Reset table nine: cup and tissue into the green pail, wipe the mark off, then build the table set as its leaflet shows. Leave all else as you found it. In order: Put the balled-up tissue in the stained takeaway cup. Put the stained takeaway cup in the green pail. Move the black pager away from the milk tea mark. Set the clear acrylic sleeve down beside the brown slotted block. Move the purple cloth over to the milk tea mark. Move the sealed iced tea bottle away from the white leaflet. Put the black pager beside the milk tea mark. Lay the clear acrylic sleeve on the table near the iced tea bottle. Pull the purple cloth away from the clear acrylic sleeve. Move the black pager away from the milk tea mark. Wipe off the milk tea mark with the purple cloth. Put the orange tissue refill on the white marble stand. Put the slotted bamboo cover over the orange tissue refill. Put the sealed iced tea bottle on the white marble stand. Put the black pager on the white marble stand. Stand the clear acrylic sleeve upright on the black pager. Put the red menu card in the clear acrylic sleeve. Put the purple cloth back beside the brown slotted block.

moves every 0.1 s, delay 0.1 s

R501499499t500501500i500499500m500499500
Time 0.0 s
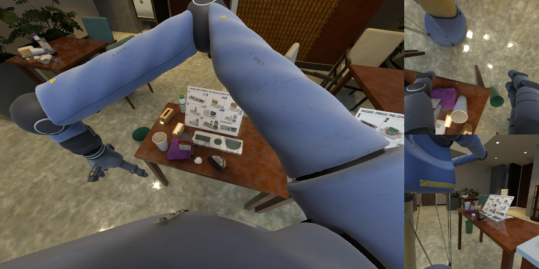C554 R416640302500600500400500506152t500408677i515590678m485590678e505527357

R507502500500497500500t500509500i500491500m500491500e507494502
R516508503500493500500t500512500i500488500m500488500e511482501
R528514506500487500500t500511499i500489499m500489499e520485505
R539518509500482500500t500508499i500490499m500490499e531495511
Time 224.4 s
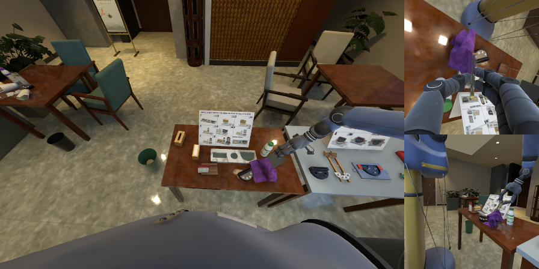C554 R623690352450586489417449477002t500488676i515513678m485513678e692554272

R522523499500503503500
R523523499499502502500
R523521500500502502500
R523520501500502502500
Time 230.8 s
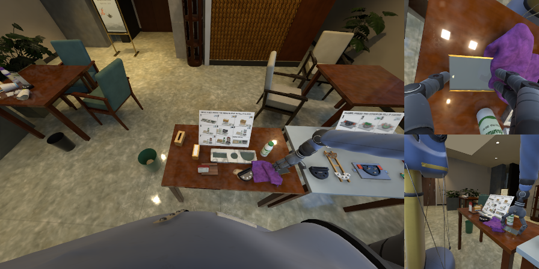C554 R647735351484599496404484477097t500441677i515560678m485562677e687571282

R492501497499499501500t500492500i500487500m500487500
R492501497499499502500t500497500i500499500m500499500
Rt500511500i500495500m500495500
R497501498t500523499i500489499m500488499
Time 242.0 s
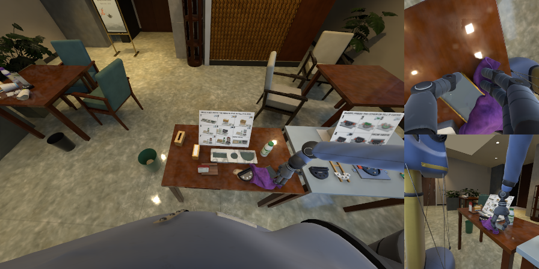C554 R634738333499600499457499410040t500468677i515530678m485531678e688574278

hold
Rm500495499
hold
hold
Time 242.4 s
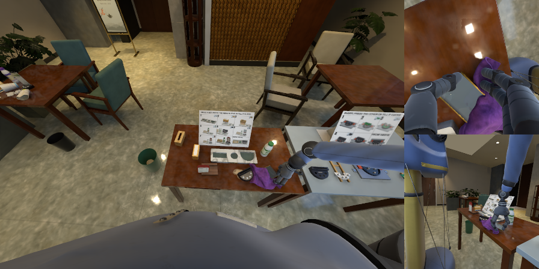C554 R634738333499600499457499410040t500468677i515530678m485531678e688574278

hold
Rt500503499
hold
Rm500495498
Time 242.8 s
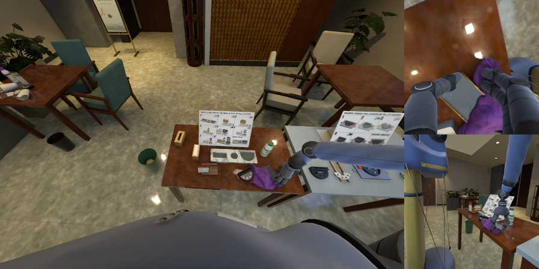C554 R634738333499600499457499410040t500468677i515530678m485531678e688574278

hold
hold
Rt500503500
hold
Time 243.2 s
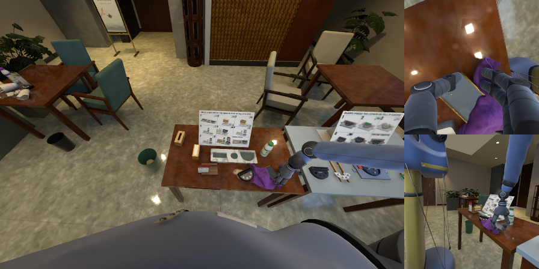C554 R634738333499600499457498410040t500468676i515530678m485530677e688574278

Rm500495499
hold
Rm500496500
hold
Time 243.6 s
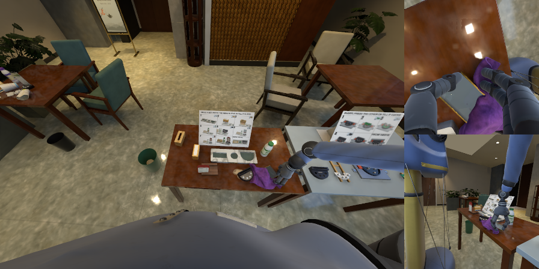C554 R634738333499600499457499410040t500468677i515530678m485530677e688574278

hold
Rt500504500i500501500
hold
hold
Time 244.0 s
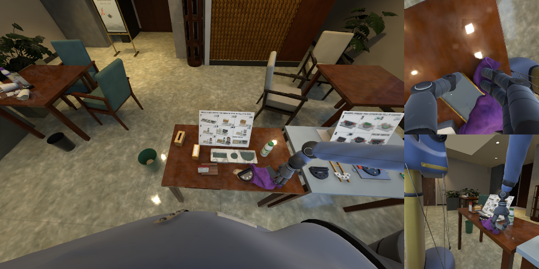C554 R634738333499600499457499410040t500468677i515530678m485530678e688574278

hold
hold
Rm500495499
hold
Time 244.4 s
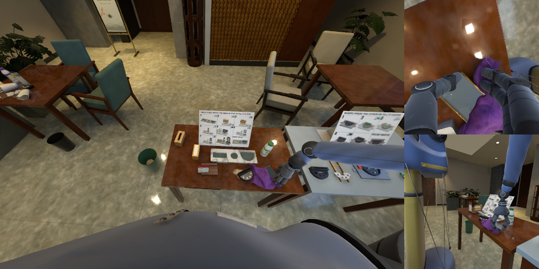C554 R634738333499600499457499410040t500468677i515530678m485531678e688574278

hold
hold
Rt500503499
hold
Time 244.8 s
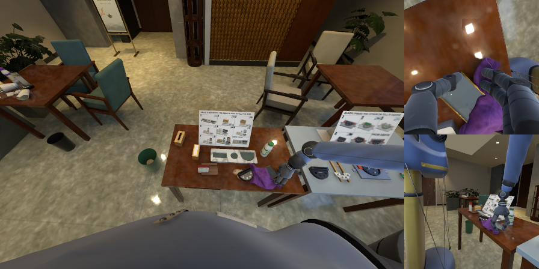C554 R634738333499600499457499410040t500468677i515530678m485531678e688574278

hold
hold
hold
hold
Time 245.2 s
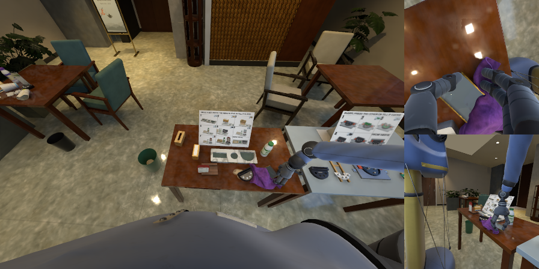C554 R634738333499600499457499410040t500468676i515530678m485530678e688574278

Rm500495499
hold
R501502499
R507502501
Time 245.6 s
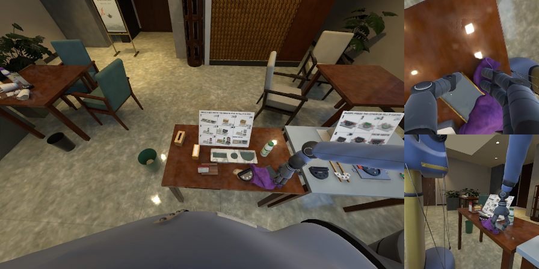C554 R634738333499600499457498410040t500468676i515530678m485530678e688574278

R515501502t500503500
R520501503m500494499
R521501504i500499500
R521501505t500500501
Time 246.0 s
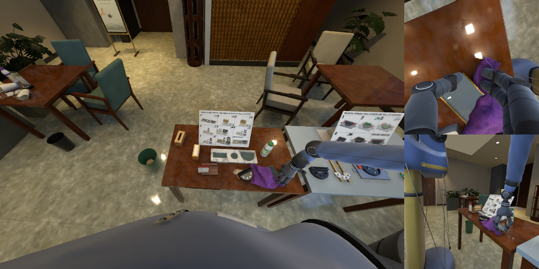C554 R641738335499600498457498410037t500471676i515531678m485531678e689573277

R520501505t500499501
R520501505t500498501
R520501504500500499500t500497501
R519501504t500496501i500501500
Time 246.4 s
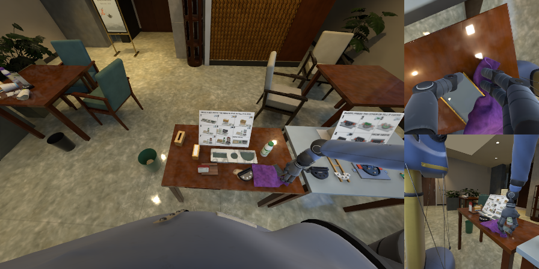C554 R649738337499600498457498410036t500472676i515530678m485530678e690572275

R515501503t500496501
R509501501t500496501
Rt500495501
hold
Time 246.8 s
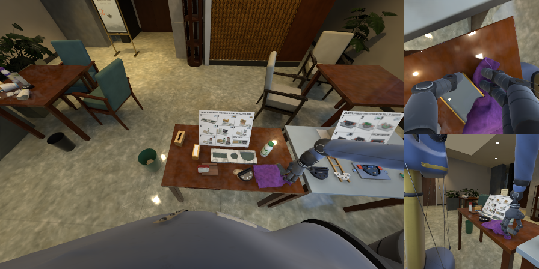C554 R654738338499600499457498410037t500470676i515530678m485529678e690572273

Rt500495501
Rm500497499
hold
Ri500502501m500498500
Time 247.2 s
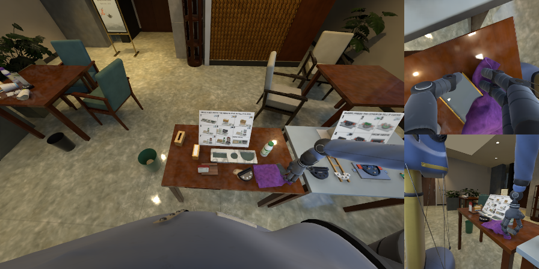C554 R654738338499600499457499410037t500469676i515530678m485528678e690572273

Rt500495502
Rm500499500
hold
hold
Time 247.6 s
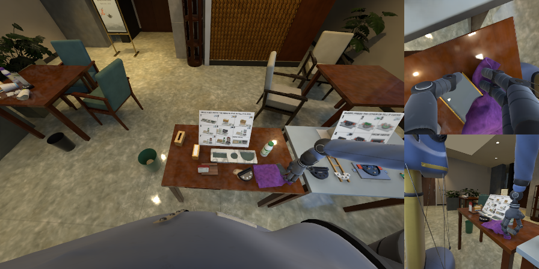C554 R654738338499600499457499410038t500469677i515530678m485529678e690572273

Rm500500499
Rt500494501
R500499500e499499504
R500492500e500496502
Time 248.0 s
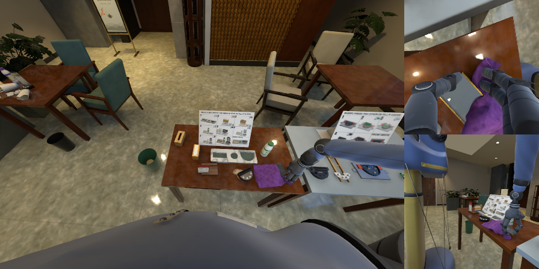C554 R654738338500600499457499410039t500469677i515530678m485529678e690572273

R500486500
R499481499t500501500m500500501
R498481498t500504500i500499500m500501501
R498483499t500504499
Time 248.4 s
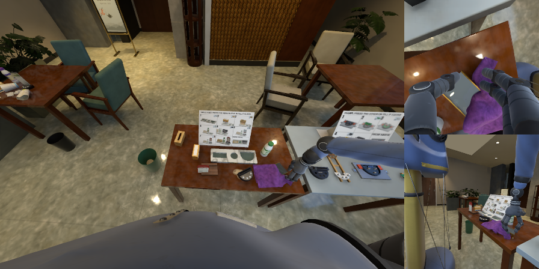C554 R654732338499600499457498410043t500464677i515531679m485529678e691569271

R499487500t500503499
R499493500
hold
hold
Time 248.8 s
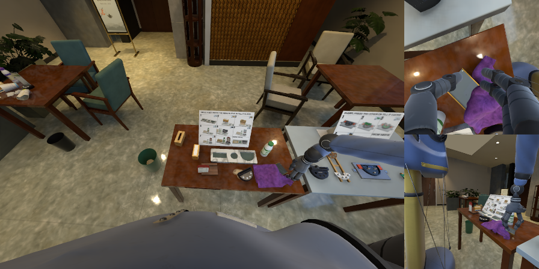C554 R654728338500600498457498410039t500468677i515530679m485530678e692567269

R497498502499506502500t500494500i500506500m500507500
R495498504497512503500t500485500i500515500m500515500
R492498507495518504500t500478500i500522500m500522500
R491499509495523506500t500477500i500523499m500523500
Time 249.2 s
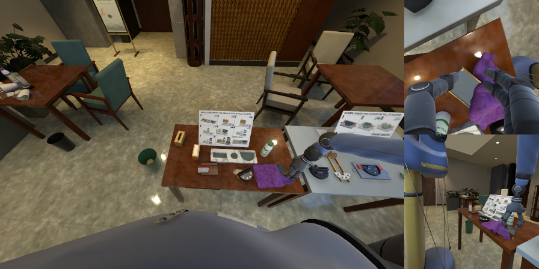C554 R653728340496600496446494416058t500459677i515539679m485539678e691568271

R490499511494526507500e495504514
R490498510494527507500
R490498511494527506500
R492500508494524505500
